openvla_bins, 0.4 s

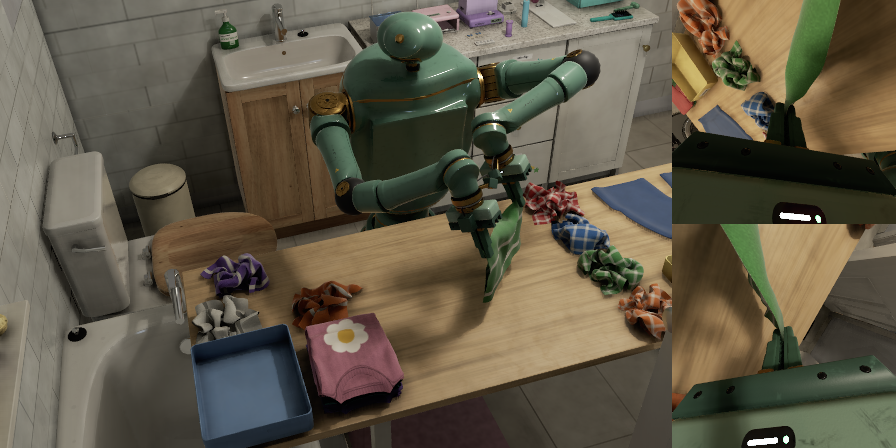R 343 63 1582, 37 86 34, 75 -6 -66, 3. L 456 -56 1731, 45 79 42, -74 7 66, 3. Base. Camera 1243, -7 -78 -62

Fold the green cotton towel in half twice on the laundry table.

173 126 133 122 95 98 9 132 118 149 123 94 97 9 128 128 128
